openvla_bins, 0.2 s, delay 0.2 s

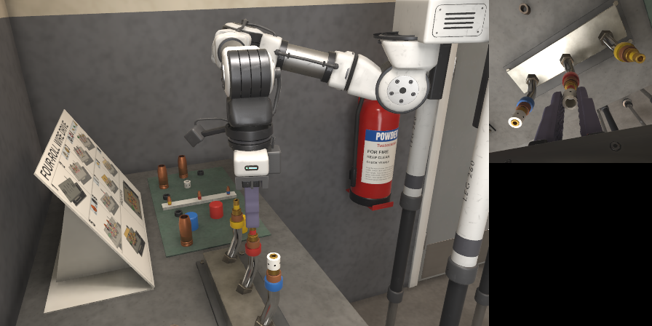R 12 84 626, 3 92 38, -2 -38 93, 17. Base. Camera 494, -3 -92 -38

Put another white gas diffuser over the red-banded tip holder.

129 135 131 128 128 128 22 128 128 128
